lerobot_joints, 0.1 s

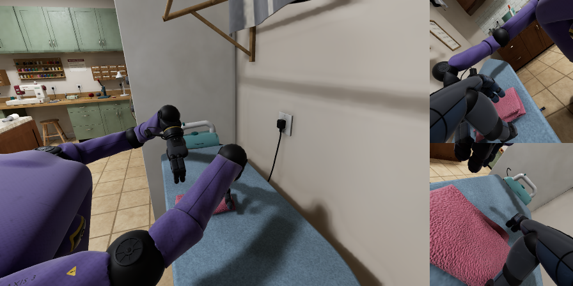R joints 106 2 -70 47 97 -73 -44, 677 34 903, 10 0 -100, 9 100 1, 83, tips 17 -31 90, 26 113 92, 7 113 92. L joints 103 37 -61 99 106 -78 -18, 538 98 972, -1 -8 -100, -14 99 -8, 52, tips 16 -6 106, 26 -74 107, 7 -74 107. Torso joints 161. Camera 508 -491 1295, 25 90 -36, 96 -28 -4
{"right_j1.pos": 105.5, "right_j2.pos": 1.6, "right_j3.pos": -69.6, "right_j4.pos": 46.6, "right_j5.pos": 96.6, "right_j6.pos": -72.8, "right_j7.pos": -44.4, "right_grip.pos": 100, "right_thumb_x.pos": 16.7, "right_thumb_y.pos": -30.9, "right_thumb_z.pos": 90.2, "right_index_x.pos": 26.3, "right_index_y.pos": 112.7, "right_index_z.pos": 92.3, "right_middle_x.pos": 7.2, "right_middle_y.pos": 112.7, "right_middle_z.pos": 92.3, "left_j1.pos": 103.1, "left_j2.pos": 37.1, "left_j3.pos": -61.3, "left_j4.pos": 98.9, "left_j5.pos": 106.4, "left_j6.pos": -77.8, "left_j7.pos": -17.9, "left_grip.pos": 64, "left_thumb_x.pos": 16.5, "left_thumb_y.pos": -6.3, "left_thumb_z.pos": 105.5, "left_index_x.pos": 26.3, "left_index_y.pos": -74.4, "left_index_z.pos": 106.7, "left_middle_x.pos": 7.2, "left_middle_y.pos": -74.4, "left_middle_z.pos": 106.7, "t1.pos": 161.4}

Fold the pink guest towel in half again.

{"right_j1.pos": 104.1, "right_j2.pos": 2.1, "right_j3.pos": -69.8, "right_j4.pos": 47.7, "right_j5.pos": 95.9, "right_j6.pos": -71.8, "right_j7.pos": -44.4, "right_grip.pos": 100, "right_thumb_x.pos": 16.6, "right_thumb_y.pos": -30.4, "right_thumb_z.pos": 90.9, "right_index_x.pos": 26.3, "right_index_y.pos": 112.9, "right_index_z.pos": 92.1, "right_middle_x.pos": 7.2, "right_middle_y.pos": 112.9, "right_middle_z.pos": 92.1, "left_j1.pos": 103.1, "left_j2.pos": 37.1, "left_j3.pos": -61.3, "left_j4.pos": 98.9, "left_j5.pos": 106.4, "left_j6.pos": -77.8, "left_j7.pos": -17.9, "left_grip.pos": 64, "left_thumb_x.pos": 16.3, "left_thumb_y.pos": -6.3, "left_thumb_z.pos": 105.5, "left_index_x.pos": 26.3, "left_index_y.pos": -74.5, "left_index_z.pos": 106.7, "left_middle_x.pos": 7.2, "left_middle_y.pos": -74.5, "left_middle_z.pos": 106.7, "t1.pos": 161.5}
